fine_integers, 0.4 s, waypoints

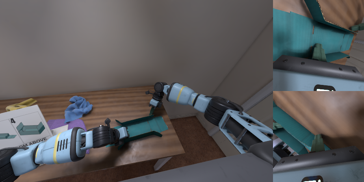R 518 -178 21, -34 33 -88, 66 -59 -47, 0. L 404 6 17, 29 -47 -83, 1 -87 50, 0. Base. Camera 171 -14 587, 73 -12 -68, -17 -99 0
51755,-17760,2085,-24422,-10859,2554,0,40357,591,1667,25961,1228,3846,0,0,0,0

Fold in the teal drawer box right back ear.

46799,-14638,2690,-25844,-7497,1028,20,40262,500,570,26091,1216,3757,0,11,-37,-11
